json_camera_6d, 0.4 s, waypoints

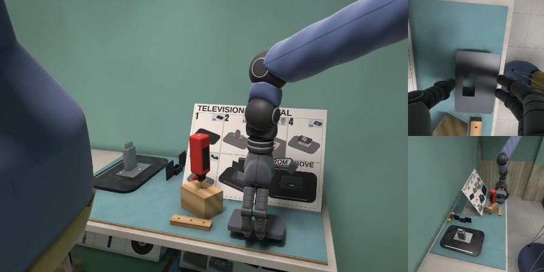R 131 203 746, 0 96 28, -30 27 -92, 79, tips 0 -52 177, 15 51 178, -15 50 178. Base. Camera 1290, -1 -96 -29
{"arm": {"position": [0.131, 0.203, 0.746], "rotation": [0.955, 0.079, -0.287, -0.297, 0.268, -0.916], "gripper": 0.079, "thumb": [0.000, -0.052, 0.177], "index": [0.015, 0.051, 0.178], "middle": [-0.015, 0.050, 0.178]}, "base": [0.000, 0.000, 0.000]}

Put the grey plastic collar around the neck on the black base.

{"arm": {"position": [0.005, 0.161, 0.715], "rotation": [0.993, -0.051, 0.109, 0.119, 0.274, -0.954], "gripper": 0.065, "thumb": [0.000, -0.041, 0.176], "index": [0.015, 0.043, 0.177], "middle": [-0.015, 0.041, 0.177]}, "base": [0.000, 0.000, 0.000]}
